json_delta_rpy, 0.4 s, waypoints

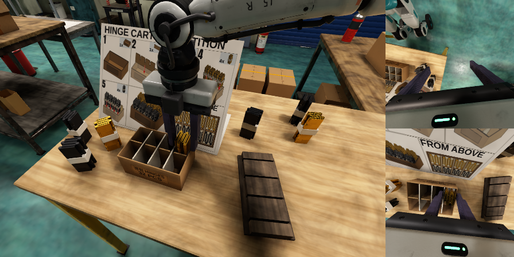R 432 4 88, 0 0 -100, -38 -93 0, 44. L 376 461 256, 0 0 -100, 0 100 0, 128. Base. Head -3 45. Camera 151 -4 415, 71 -4 -71, -5 -100 0

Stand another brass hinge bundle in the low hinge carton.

{"right": {"position": {"x": -0.4, "y": -9.6, "z": 59.3}, "rotation": {"roll": 0.0, "pitch": 0.1, "yaw": 0.0}}, "left": {"position": {"x": 0.0, "y": 0.0, "z": 0.1}}, "head": {"pan": 0.2, "tilt": 0.0}}
